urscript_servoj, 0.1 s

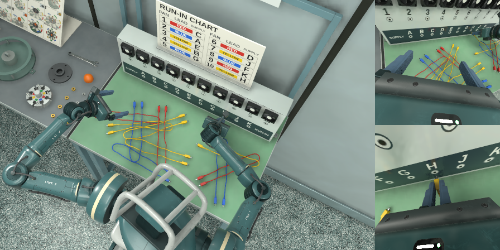R joints 73 9 -80 79 -150 77 71, 623 13 58, 71 0 -71, 1 -100 0, 11. L joints 79 111 -74 120 -60 39 -28, 415 413 211, 75 -39 -53, -46 -89 0, 110. Torso joints 355. Base. Camera -140 -139 1593, 40 16 -90, 46 -88 4
servoj([1.2719, 0.1592, -1.3993, 1.3825, -2.6233, 1.3466, 1.2449]) # right
rq_move(230) # right
servoj([1.3765, 1.9344, -1.2891, 2.0958, -1.0477, 0.6768, -0.4913]) # left
rq_move(0) # left
set_torso([0.355])
set_base([0.000, 0.000, 0.0000])

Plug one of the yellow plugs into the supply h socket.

servoj([1.2746, 0.1587, -1.3920, 1.3740, -2.6141, 1.3401, 1.2381]) # right
rq_move(254) # right
